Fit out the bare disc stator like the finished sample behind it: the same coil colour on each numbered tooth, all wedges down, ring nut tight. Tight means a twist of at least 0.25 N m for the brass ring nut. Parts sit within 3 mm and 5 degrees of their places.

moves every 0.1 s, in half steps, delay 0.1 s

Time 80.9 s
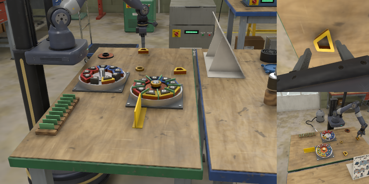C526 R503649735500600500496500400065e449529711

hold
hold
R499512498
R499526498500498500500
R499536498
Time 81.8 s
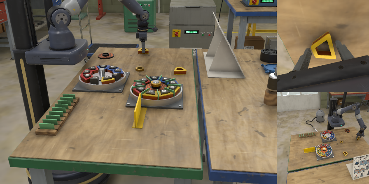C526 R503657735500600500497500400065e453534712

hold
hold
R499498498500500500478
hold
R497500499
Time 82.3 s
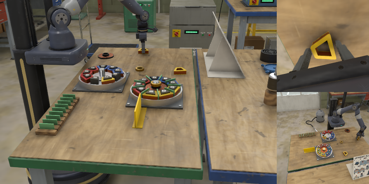C526 R503658735500600500497500400065e453534712

R497500499
hold
hold
R497500499500500500492
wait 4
R497492499
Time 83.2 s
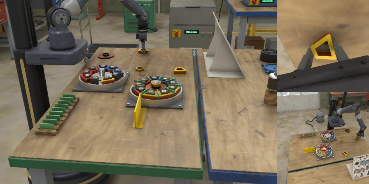C526 R503658735500600500497500400051e453534712

R497484493
R490470465500492500500
R480462435500484500500
R470464406500478500500
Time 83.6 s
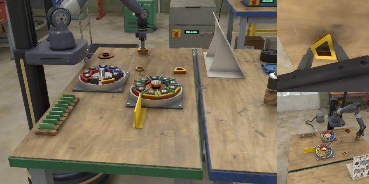C526 R501653728500600500503500400051e450529708

R466472389500472500500
R462478380500470500500
R463480381498472501500
R462480380498470501500
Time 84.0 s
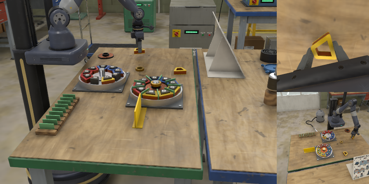C526 R494648703500600500524500403051e446519693

R463480381498470501500
R463480381498472501500
R463480377498470501500
R464482379500470500500
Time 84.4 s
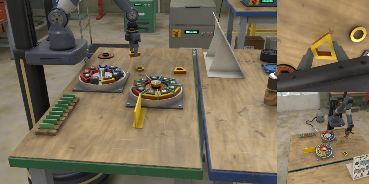C526 R486644677500600500546500411051e441514679

R464482379500470500500
R464482379497470499500
R462482380498470501500
R463486377498470501500
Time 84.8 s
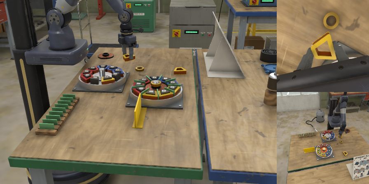C526 R478640651500600501565501424051e434511665

R464492379498470501500
R464496379498470501500
R464498381498470501500
R467498386498472501500
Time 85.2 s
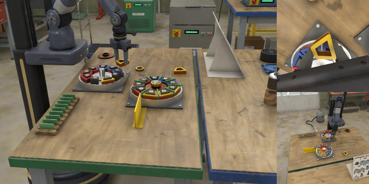C526 R470639625500600501580501440051e430512652

R470500400498476501500
R479502427497482499500
R487502453497488499500
R495500476
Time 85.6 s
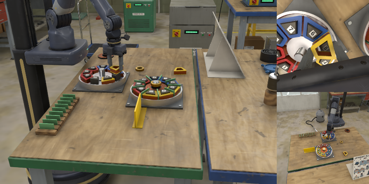C526 R465640608500600500588500452051e427514643

R497500493
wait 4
R501498502
R502500504
hold
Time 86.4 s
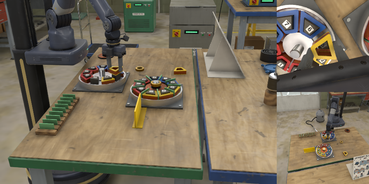C526 R465640607500600500588500453051e428514643

R498498501
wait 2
R498498501
R496500502
R496508502
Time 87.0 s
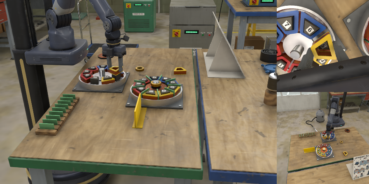C526 R465641608500600500588500453051e427514643

R498518501
R500528500
R500532500
R498532501
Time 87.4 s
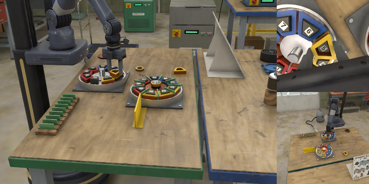C526 R465646608500600500588500453051e430517640

R498524501
R498512501
hold
hold
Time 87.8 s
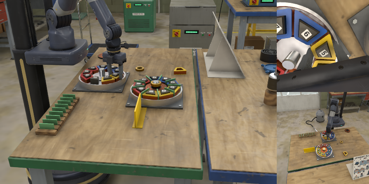C526 R465650608500600500588500453051e432520638

R498498501500500500514
hold
R498492501
R498482501
R498468501
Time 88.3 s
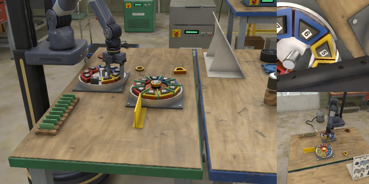C526 R465649608500600500588500453065e431518639

R505456502500502500500
R531458513500510500500
R563470526500522500500
R593486538500532500500
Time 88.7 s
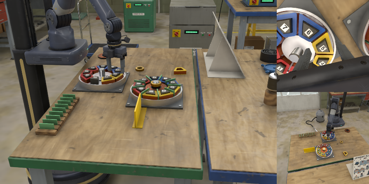C526 R469641609500600500585500448065e431515644

R609496544500538500500
R614502546502542499500
R616504546502542499500
R616508546502542499500
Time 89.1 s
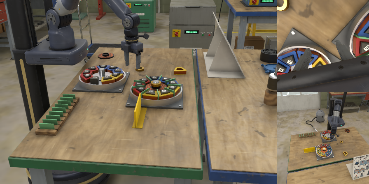C526 R493640619500600500566500425065e444523650

R613510545499540498500
R614512546499542498500
R611514545501542497500
R616516546501542497500
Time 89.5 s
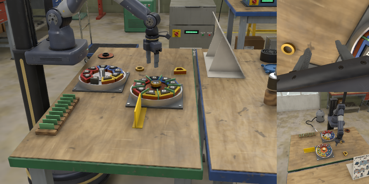C526 R519642629499600500540500408065e457536655

R611518544499540498500
R604518542499536498500
R590516535501532497500
R566512525501524497500
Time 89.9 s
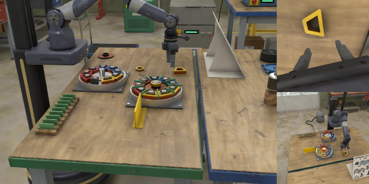C526 R542647639499600500513500401065e469555660

R544510517502516499500
R520504507500508500500
hold
hold
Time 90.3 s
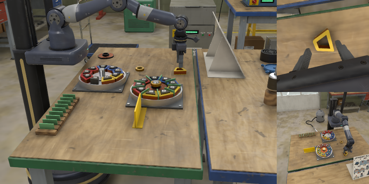C526 R550649642499600500502500400065e472565661

hold
hold
hold
R497496499
hold
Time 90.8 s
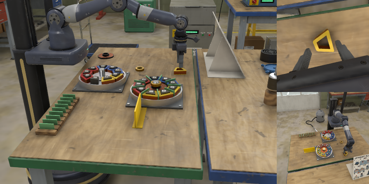C526 R550648642499600500502500400065e472564661

hold
R497500499
hold
R497500499
R496512500
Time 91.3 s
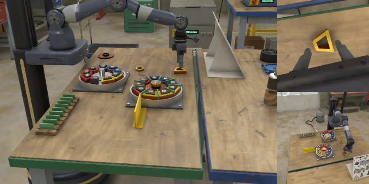C526 R550648642499600500502500400065e472564661

R496526500501500497500
R498536501
R500534500
R498526501
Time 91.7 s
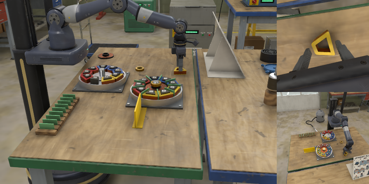C526 R550656642500600500502500400065e473567660

R497512499
R497504499
hold
hold
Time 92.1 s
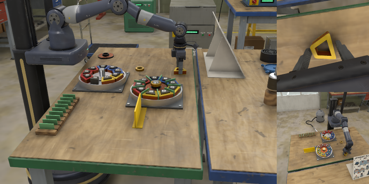C526 R550658642500600500502500400065e473568660

R498498501500500500478
hold
hold
R497500499
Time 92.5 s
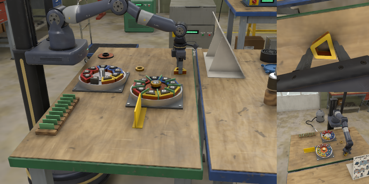C526 R550658642500600500502500400052e473569660

hold
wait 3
R498492501
R493482499
R469468487500502500500
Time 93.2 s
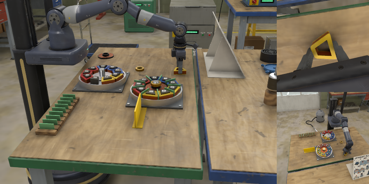C526 R550656642500600500502500400051e473567660

R438462475500504500500
R410462465500508500500
R390466458500510500500
R384472454500510500500
